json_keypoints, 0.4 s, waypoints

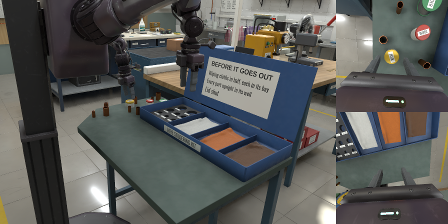R 391 -193 282, -1 0 -100, 0 -100 0, 53. L 389 382 71, 17 2 -98, 13 -99 0, 66. Base. Camera -146 -984 562, 46 80 -37, 87 -49 3
{"right": {"points": [391.6, -193.3, 402.3, 390.8, -156.3, 282.4, 391.0, -229.5, 282.2]}, "left": {"points": [367.9, 378.8, 188.9, 394.4, 338.9, 70.8, 383.1, 424.1, 70.7]}, "base": [0.0, 0.0, 0.000]}

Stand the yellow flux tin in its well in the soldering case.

{"right": {"points": [391.3, -193.2, 402.4, 390.6, -156.3, 282.5, 390.8, -229.4, 282.3]}, "left": {"points": [368.9, 379.2, 149.0, 395.9, 339.8, 30.8, 383.8, 424.9, 30.9]}}
